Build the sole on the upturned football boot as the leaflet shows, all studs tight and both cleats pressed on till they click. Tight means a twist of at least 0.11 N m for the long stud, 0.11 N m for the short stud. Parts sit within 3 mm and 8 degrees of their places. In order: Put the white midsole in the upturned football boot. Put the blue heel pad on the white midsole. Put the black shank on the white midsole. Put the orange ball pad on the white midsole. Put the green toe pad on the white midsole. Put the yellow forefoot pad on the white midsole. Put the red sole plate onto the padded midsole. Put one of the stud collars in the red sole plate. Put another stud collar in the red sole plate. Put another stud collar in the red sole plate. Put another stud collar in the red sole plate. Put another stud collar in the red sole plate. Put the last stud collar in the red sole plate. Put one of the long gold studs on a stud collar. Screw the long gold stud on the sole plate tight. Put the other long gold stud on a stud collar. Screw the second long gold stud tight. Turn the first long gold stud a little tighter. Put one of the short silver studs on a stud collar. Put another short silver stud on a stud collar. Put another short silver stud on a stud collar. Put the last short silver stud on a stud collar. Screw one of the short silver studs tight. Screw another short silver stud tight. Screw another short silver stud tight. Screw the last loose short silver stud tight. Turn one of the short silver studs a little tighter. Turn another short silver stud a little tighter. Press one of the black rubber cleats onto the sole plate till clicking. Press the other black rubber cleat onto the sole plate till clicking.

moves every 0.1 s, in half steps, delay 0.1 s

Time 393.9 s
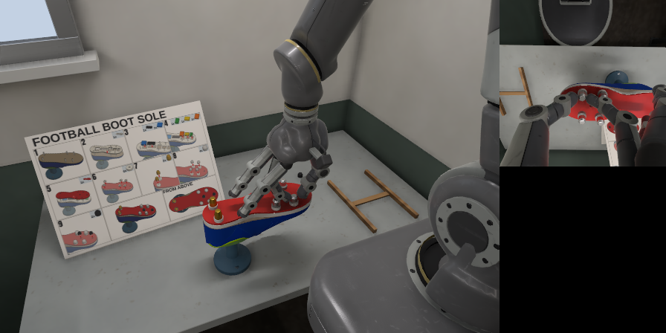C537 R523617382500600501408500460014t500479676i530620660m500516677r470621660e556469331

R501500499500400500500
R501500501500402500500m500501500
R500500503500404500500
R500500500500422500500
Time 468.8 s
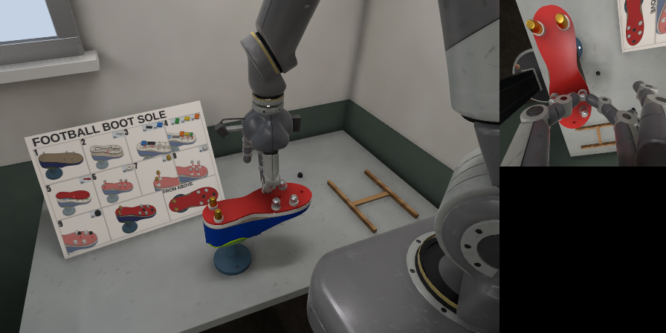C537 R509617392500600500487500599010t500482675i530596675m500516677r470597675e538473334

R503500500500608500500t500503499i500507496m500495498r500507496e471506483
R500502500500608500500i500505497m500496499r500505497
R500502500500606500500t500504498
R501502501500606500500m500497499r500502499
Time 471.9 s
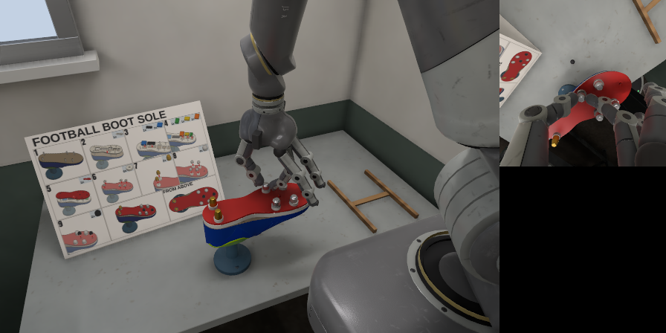C537 R510617392500600501592500461013t500480675i530610668m500516677r470610668e523477324

R501500499499394499500
R503500500499394499500
R501500501499394501500
R501502501499394501500
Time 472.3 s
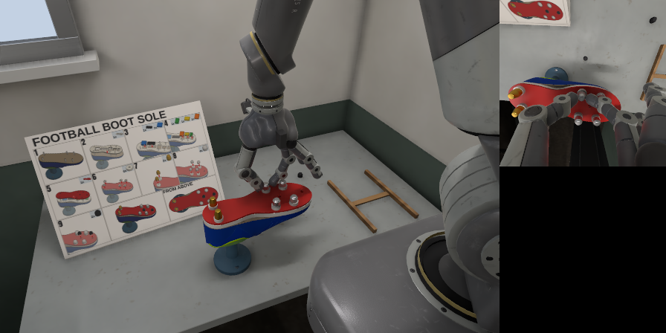C537 R510617392501600500591499541013t500480675i530610668m500516677r470610668e530474329

R501500501500396500500t500502499
R499500501500396500500
R500500500500394500500
R500500500500394500500
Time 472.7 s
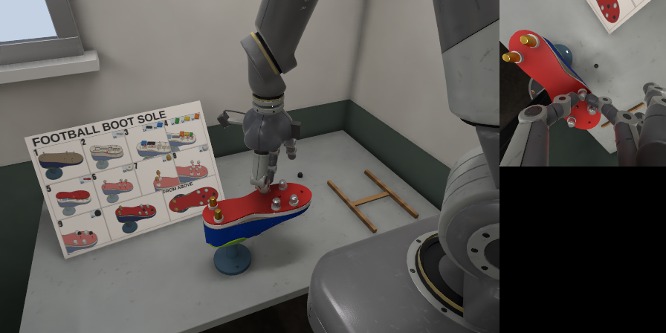C537 R510617392500600500533500594013t500480675i530610668m500516678r470610668e536473332

R500500500500394500500
R499500501500394500500
R499500501500394500500t500501500m500498499
R499500499500394500500
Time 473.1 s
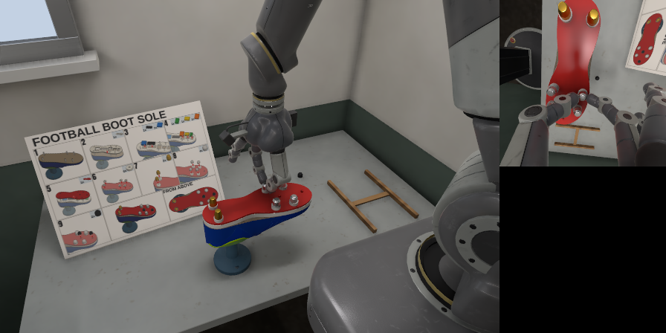C537 R509617392500600500444499583013t500481674i530610668m500517678r470610668e540473335

R500500497499394499500
R500500497499396499500t500500501m500498499
R499500499499406501500m500497499
R501500499499444501500
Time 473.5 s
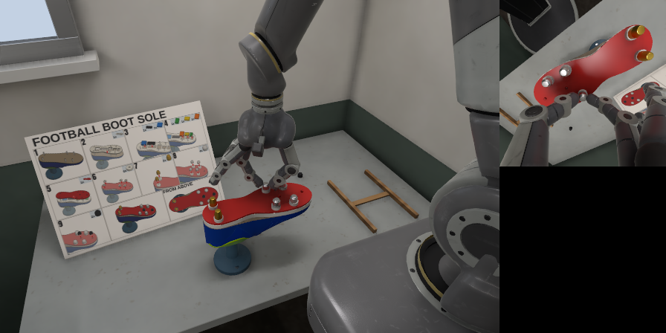C537 R509617392500600500402500518013t500481675i530610668m500517677r470610668e544473338

R503500500500482500500m500497499
Rt500500499
Rt500501499m500496499
Rt500504501i500515489m500501501r500515489
Rt500503501
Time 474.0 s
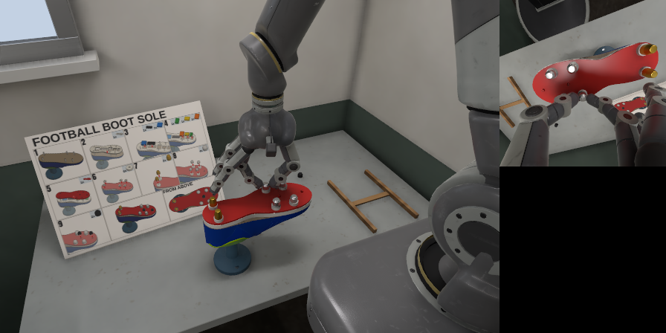C537 R509617392500600500400500502013t500481675i530610668m500517677r470610668e545472339

Rt500500501m500501500
R500502500500502500500t500500499i500502498m500494498r500502498
R499502501500506500500t500504498i500497503m500488496r500497503
R499500501500520500500t500507496i500493506m500484494r500493506e489502494
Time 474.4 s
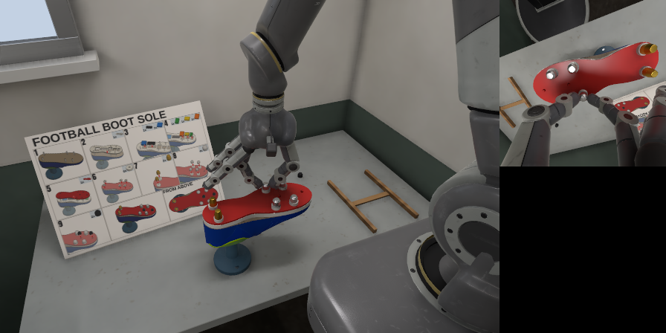C537 R509617392500600500400500502013t500482676i530624658m500518678r470624658e545472339

R500500500500538500500t500507497i500492506m500487495r500492506
R500500500500568500500t500508497i500492506m500487495r500492506
R501500501500594500500t500504499i500492506m500493498r500492506
R503500500500606500500t500503499i500492505m500495498r500492505
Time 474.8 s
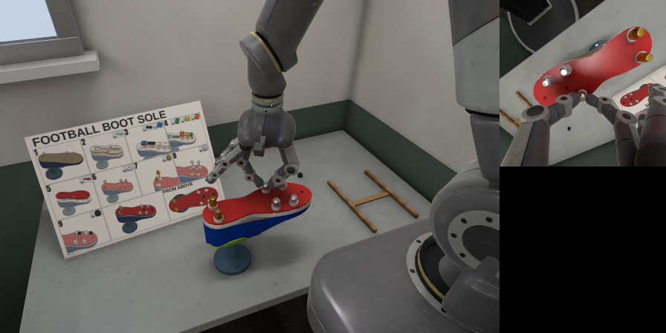C537 R509617392500600500406500533009t500483675i530615665m500515677r470615665e543473337

R503502500500608500500i500495503r500495503
R501502501500606500500i500499500m500494498r500499500
R501502501500606500500
R501502501500606500500
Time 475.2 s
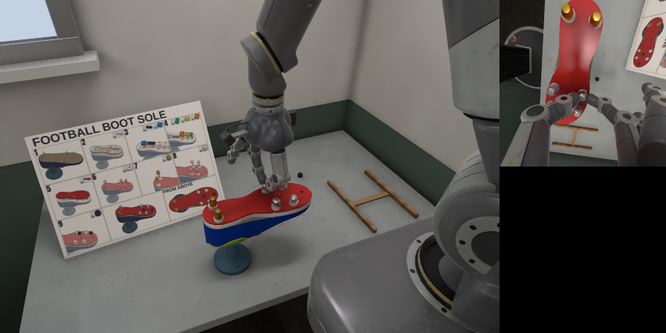C537 R509617392500600500459500591010t500482675i530608669m500516677r470608669e540473335

R501500499500606500500
R501500499500606500500
R503502500500606500500e472504484
R503502500500608500500
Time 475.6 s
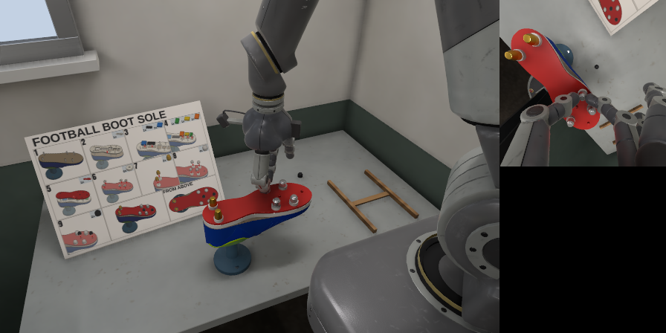C537 R509617392500600500539500592010t500482675i530610668m500515677r470610668e536473332

R500502500500606500500
R501502501500606500500
R501502501501606499500m500496499
R500502500500606497500
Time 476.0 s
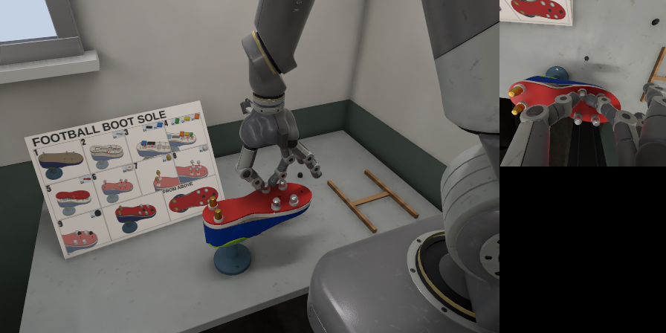C537 R510617392499600500594501534009t500481675i530610668m500514677r470610668e530474329

R500502500500606500500
R501502501500606500500
R503502500500608500500
R503504500501606499500t500505498m500497499
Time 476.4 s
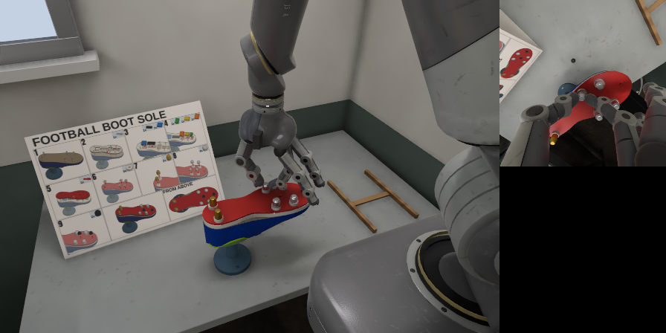C537 R509617392500600500589500455010t500481675i530610668m500514677r470610668e523477324

R503502500501596499500
R503502500500556500500
R503502500499518499500
hold
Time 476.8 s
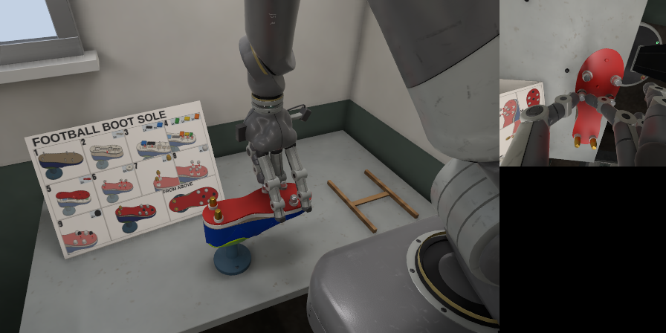C537 R509617392500600501543501410009t500482675i530610668m500514677r470610668e515480319

R501502499500498500500
hold
R503502500
R503502500499494499500t500503499m500498499
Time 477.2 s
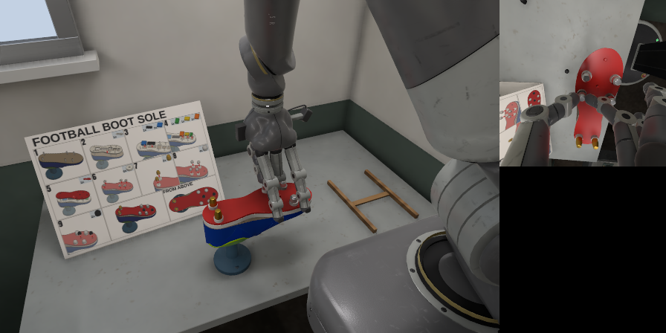C537 R509617392500600500542500409009t500482675i530610668m500514677r470610668e515481319

R503502500499478499500t500501500m500499500
R503504500500456500500t500499500m500501500
R503502500500426500500m500501500
R501502499500402500500t500499500
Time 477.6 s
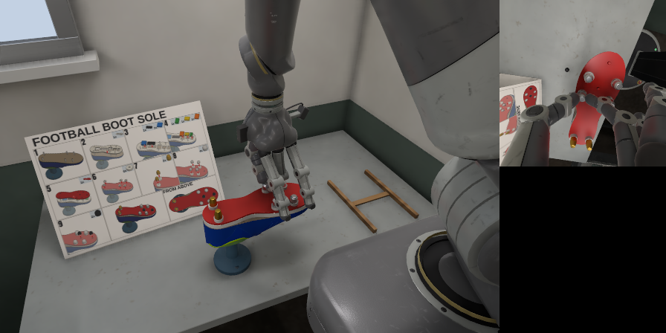C537 R510617392500600500556500417010t500482675i530610668m500515677r470610668e517480320

R500504500500392500500
R500502500499392499500
R499502499499392499500
R500502497499392501500
